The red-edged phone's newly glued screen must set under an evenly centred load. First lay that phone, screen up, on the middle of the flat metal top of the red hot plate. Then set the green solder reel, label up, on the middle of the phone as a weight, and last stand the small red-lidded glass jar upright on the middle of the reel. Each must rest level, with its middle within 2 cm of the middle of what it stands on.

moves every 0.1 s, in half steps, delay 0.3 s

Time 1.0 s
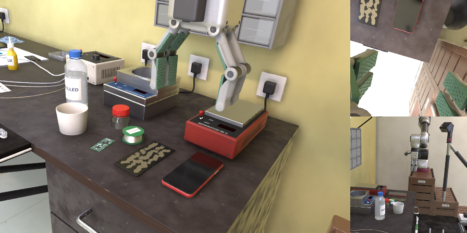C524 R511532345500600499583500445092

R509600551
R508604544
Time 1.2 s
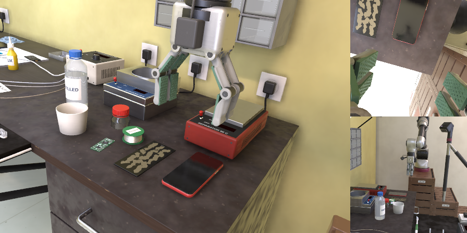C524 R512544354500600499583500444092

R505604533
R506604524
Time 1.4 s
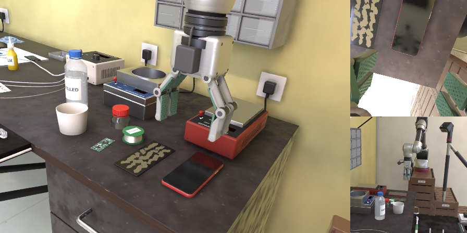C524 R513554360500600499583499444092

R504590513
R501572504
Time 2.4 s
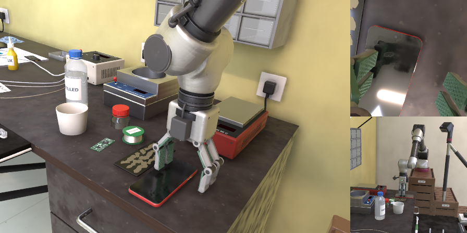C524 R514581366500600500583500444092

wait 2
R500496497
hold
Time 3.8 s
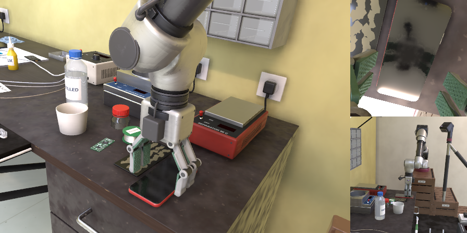C524 R501580358500600500584500446092

hold
R497494500
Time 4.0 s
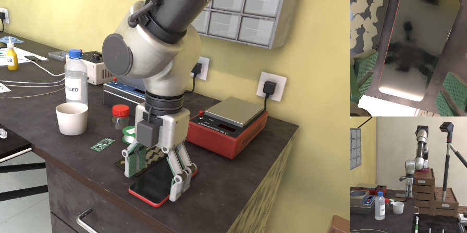C524 R500581358500600500584500446092

R493492501
R494492500
hold
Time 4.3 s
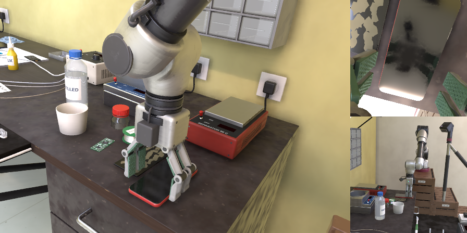C524 R500580358500600500584500446092

hold
hold
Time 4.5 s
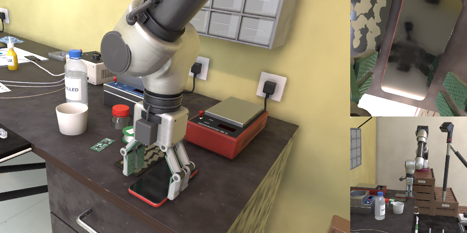C524 R499580358500600500584500446092

R500496497500500500465
hold
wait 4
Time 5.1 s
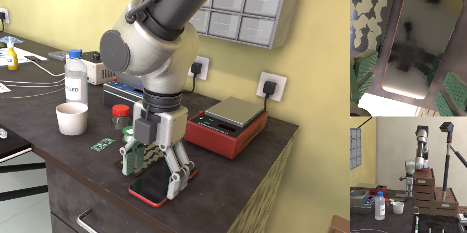C524 R499580358500600500584500446092

hold
hold
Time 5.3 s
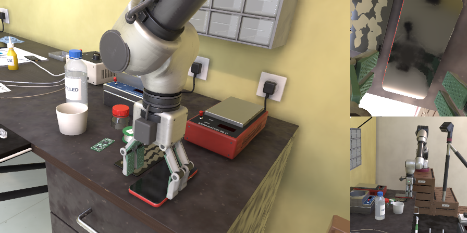C524 R499580358500600500584500446083

hold
hold
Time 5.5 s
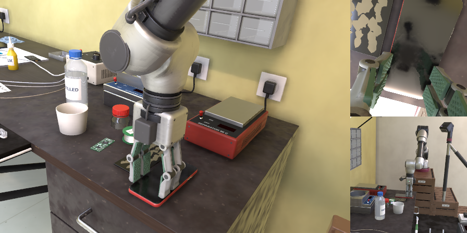C524 R499580358500600500584500446057

R500498497500500500535
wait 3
R501496499
hold
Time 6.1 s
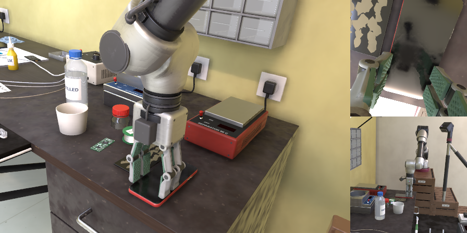C524 R499580358500600500584500446057

hold
hold
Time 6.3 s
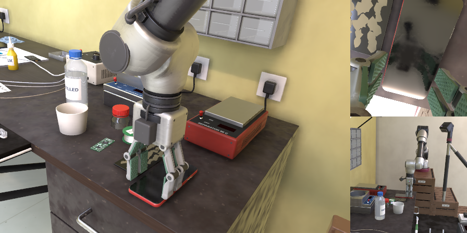C524 R499580358500600500584500446091

R501504499
R504516499
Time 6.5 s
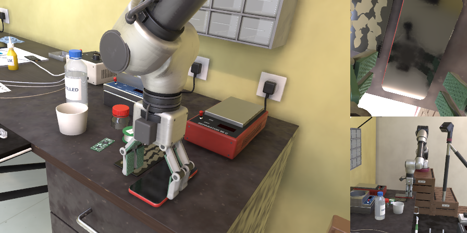C524 R499580358500600500584500446092

R507520499
R504512499
hold
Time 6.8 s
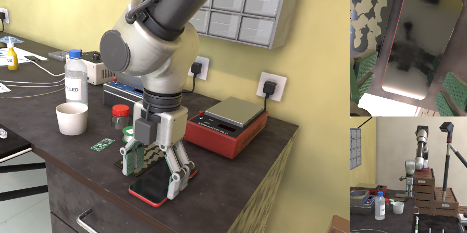C524 R500581358500600500584500446092

hold
hold
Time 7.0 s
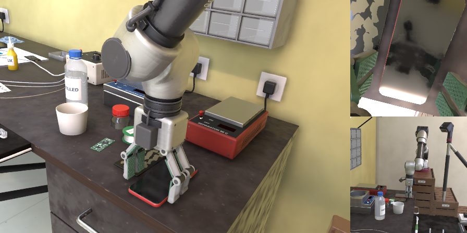C524 R500583358500600500584500446092

R500496497500500500465
hold
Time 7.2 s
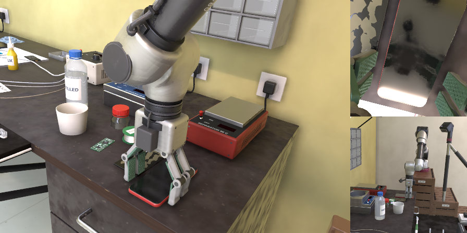C524 R500583358500600500584500446092

hold
hold
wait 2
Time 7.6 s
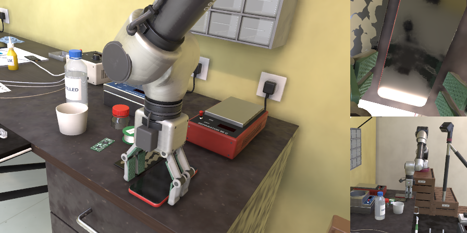C524 R500583358500600500584500446091

hold
hold
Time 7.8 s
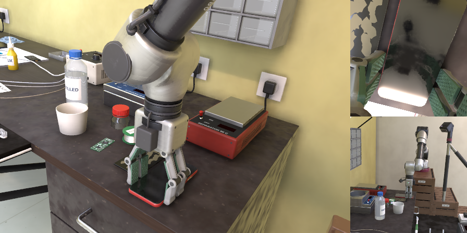C524 R500583358500600499584500446072

R503472500
R504446504
R508430512
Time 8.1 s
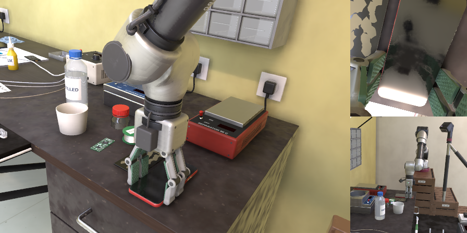C524 R500583358500600499584500446073

R512436516
R511458512
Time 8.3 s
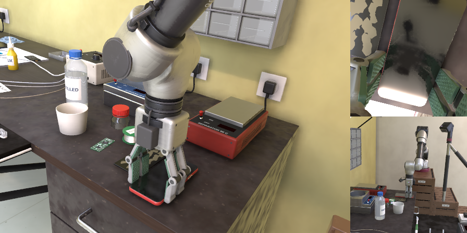C524 R501579358500600500584500446073

hold
hold
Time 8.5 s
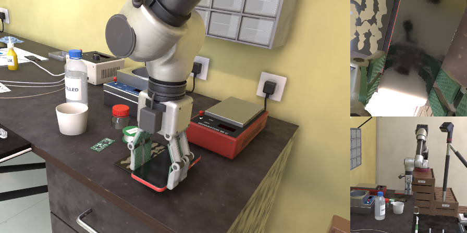C524 R502573360500600500584500446073

hold
hold
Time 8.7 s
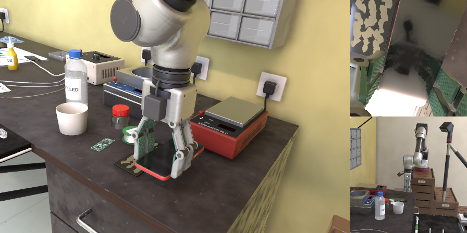C524 R502570361500600499584500446073

R509476510503500500500
R523456528
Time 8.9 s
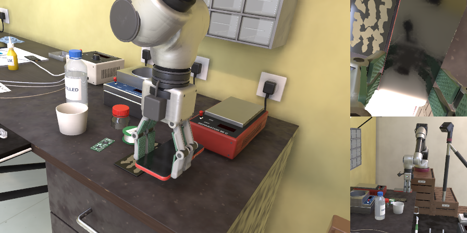C524 R502571361500600499584500446073

R540442553
R550442570500502500500
R560450584
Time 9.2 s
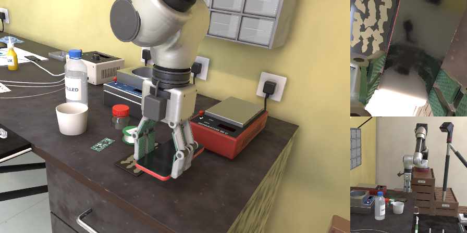C524 R503568363500600500584500446073

R565460590
R568474593
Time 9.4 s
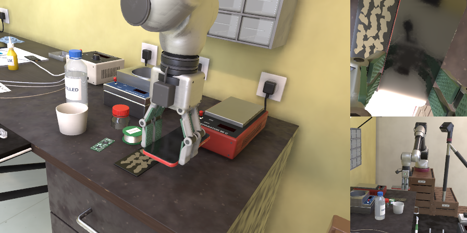C524 R506564366500600500584501446073

R568482593
R568488593
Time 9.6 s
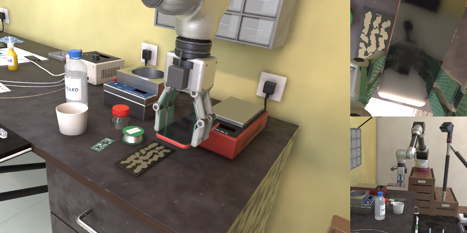C524 R514558377499600500584500445073

R569490594
R569494594501502499500
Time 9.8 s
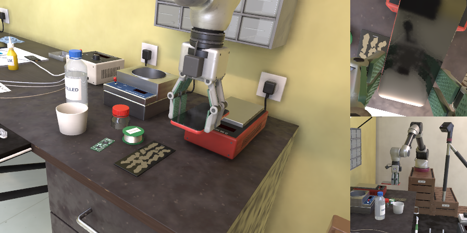C524 R520556387499600500584500445073

R569500594
R566508591
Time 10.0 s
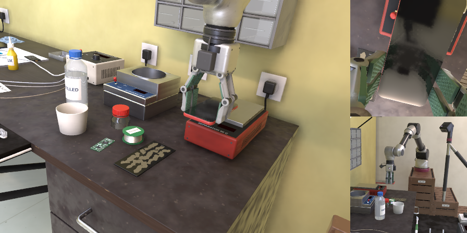C524 R527555396500600500584500445073

R564516585
R549528566
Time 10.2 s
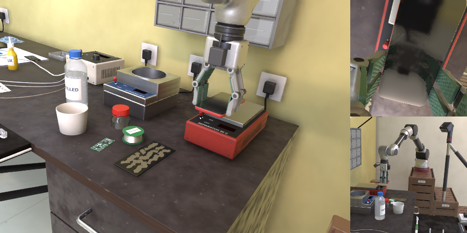C524 R534555406500600500583500445073

R533538543
R515536519
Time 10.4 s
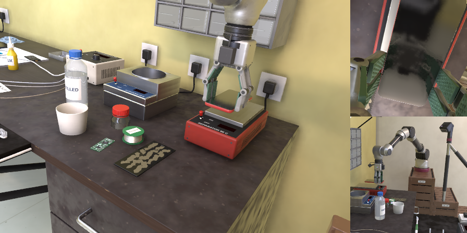C524 R541557415500600499583500445073

R505526506
R500512497
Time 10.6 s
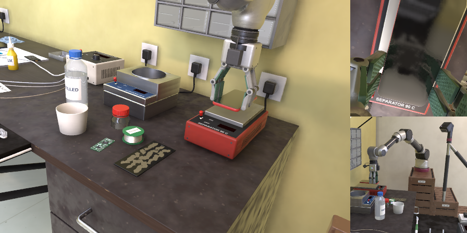C524 R546560422500600499583500445073

hold
hold
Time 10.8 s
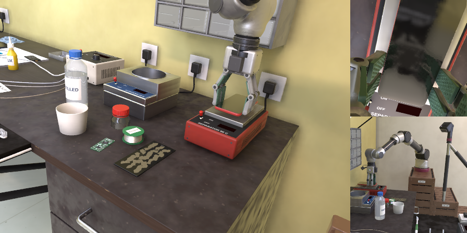C524 R547564424500600500583500445073

R500498497
R500496497501500501519
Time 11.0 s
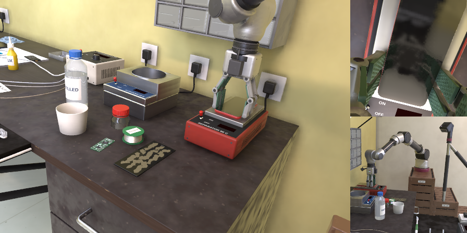C524 R547565424500600500583500444073

hold
hold
hold
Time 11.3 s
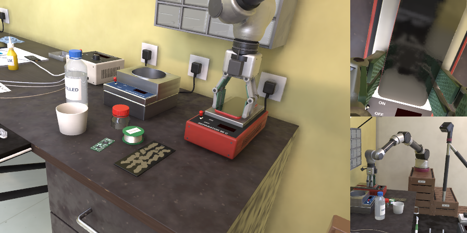C524 R547565424500600500583500444073

hold
hold
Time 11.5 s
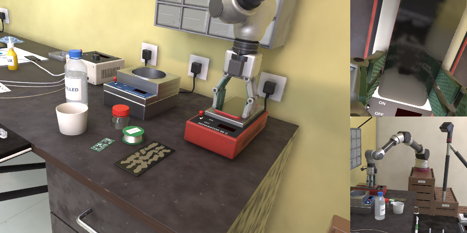C524 R547565424500600500583500444073

hold
hold
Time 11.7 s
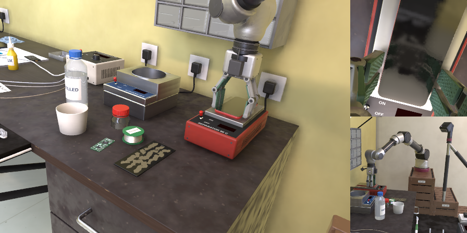C524 R547565424500600500583500444086

R500496497
hold
hold
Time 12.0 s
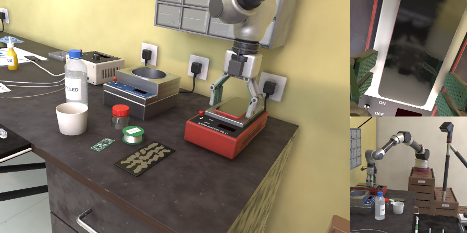C524 R547565424500600500583500444092

R493476495501498499482
R479456492504494499500
R456448484506488497500
R436460477509484498500
R418476472510478496500
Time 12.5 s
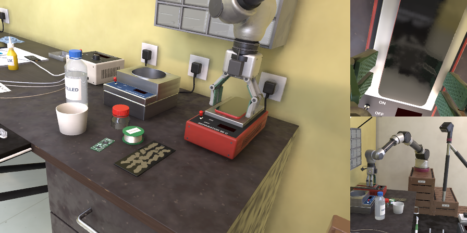C524 R546563423500600501584500445092

R411488470513474496500
R405500467513472496500
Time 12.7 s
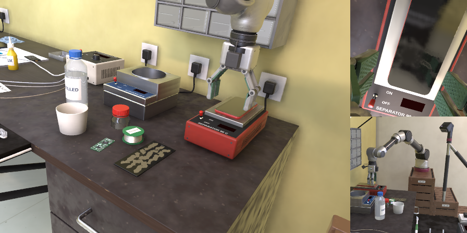C524 R541558422501600503586501449075

R401504465513474496500
R398504465511476498500
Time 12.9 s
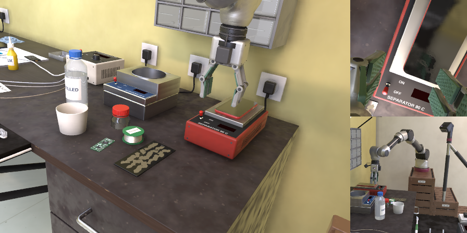C524 R532556419502600507590502456074

R396504465511478498500
R397504467511476498500
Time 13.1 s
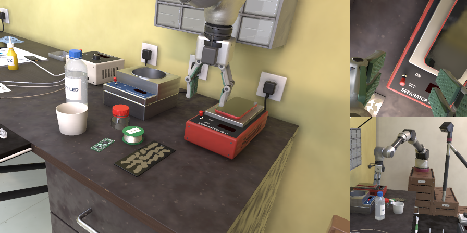C524 R523557416502599511594502465074

R400508467513474496500
R411516470514474498500
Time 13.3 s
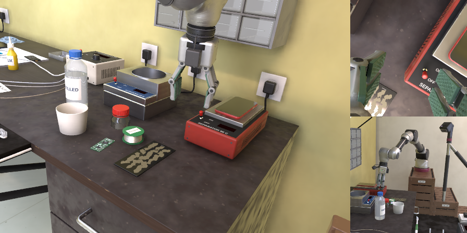C524 R513558413502599515596502473074

R421526472514474498500
R435544476510478499500
